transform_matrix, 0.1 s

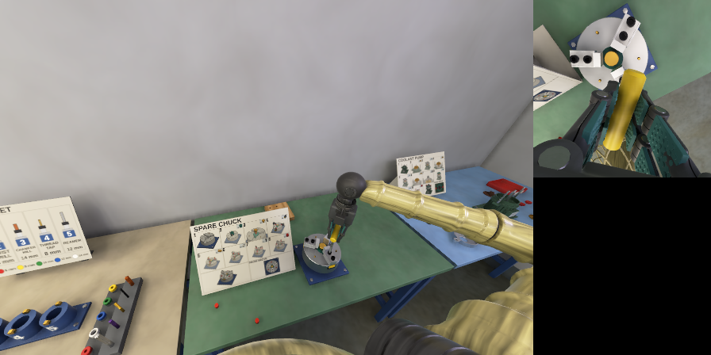R 438 -462 261, -1 0 -100, -82 -58 1, 20. Base. Camera 131 -36 834, 76 -33 -57, -40 -92 0
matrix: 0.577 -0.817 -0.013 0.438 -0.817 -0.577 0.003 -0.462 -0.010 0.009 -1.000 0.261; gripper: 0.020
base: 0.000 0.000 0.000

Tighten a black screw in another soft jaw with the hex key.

matrix: 0.164 -0.986 -0.003 0.439 -0.986 -0.164 0.004 -0.462 -0.005 0.003 -1.000 0.261; gripper: 0.000
